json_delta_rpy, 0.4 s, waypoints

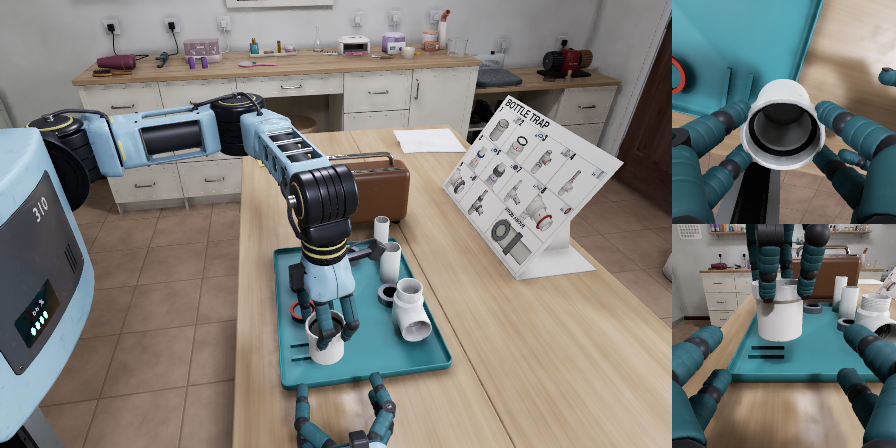R 453 -66 90, -2 100 0, 100 2 0, 84, tips 19 -50 131, 19 50 131, -19 50 131, -19 -50 131. L 446 27 133, 0 0 -100, 28 -96 0, 42, tips 19 28 130, 19 -30 131, -19 -30 131, -19 29 131. Base. Camera 398 -419 608, 12 83 -55, 99 -15 -1

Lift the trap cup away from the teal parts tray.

{"right": {"position": {"x": 0.1, "y": -0.7, "z": -0.1}, "thumb": {"thumb_x": 0.0, "thumb_y": -0.2, "thumb_z": 0.0}, "index": {"index_x": 0.0, "index_y": 0.4, "index_z": -0.1}, "middle": {"middle_x": 0.0, "middle_y": 0.4, "middle_z": 0.0}, "ring": {"ring_x": 0.0, "ring_y": -0.4, "ring_z": 0.0}}, "left": {"position": {"x": 6.1, "y": -88.2, "z": -6.7}, "rotation": {"roll": 0.0, "pitch": -0.5, "yaw": 0.4}, "grip": 0.25, "thumb": {"thumb_x": -0.2, "thumb_y": -16.1, "thumb_z": -4.3}, "index": {"index_x": 0.0, "index_y": 26.0, "index_z": -7.8}, "middle": {"middle_x": 0.0, "middle_y": 26.0, "middle_z": -7.8}, "ring": {"ring_x": 0.0, "ring_y": -23.7, "ring_z": -7.6}}, "base": {"forward": 0.1, "left": -0.1, "turn_left": 0.0}}
